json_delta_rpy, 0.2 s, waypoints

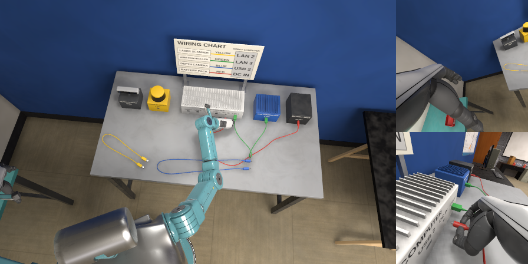R 483 -662 32, 40 -28 -87, -57 -82 0, 1, tips 18 34 106, 19 56 108, 7 45 62. L 391 227 488, 0 0 -100, -100 0 0, 96, tips 15 12 123, 21 -106 124, 4 -106 125. Base. Camera -62 -236 1434, 36 -17 -92, -42 -91 1

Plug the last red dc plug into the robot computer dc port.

{"right": {"position": {"x": 1.6, "y": -1.2, "z": -0.5}, "rotation": {"roll": -0.1, "pitch": -0.2, "yaw": 0.5}, "grip": 0.00, "thumb": {"thumb_x": 0.6, "thumb_y": 5.0, "thumb_z": -2.5}, "index": {"index_x": 1.0, "index_y": -5.6, "index_z": -2.9}, "middle": {"middle_x": 0.0, "middle_y": 0.0, "middle_z": -0.1}}}
